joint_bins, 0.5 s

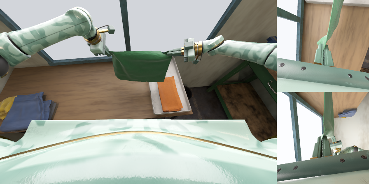R joints 76 47 -105 72 -21 55 -134, 525 -175 1138, 18 91 -37, -98 13 -17, 2. L joints 72 40 -78 95 95 -85 -12, 518 163 1142, 25 -21 -94, -97 -1 -26, 2. Torso joints 540. Base. Head 0 64. Camera 81 -1 1557, 44 0 -90, 0 -100 0

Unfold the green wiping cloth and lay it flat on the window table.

127 129 129 129 129 126 127 5 129 128 128 128 128 127 129 0 128 128 128 128 128 128
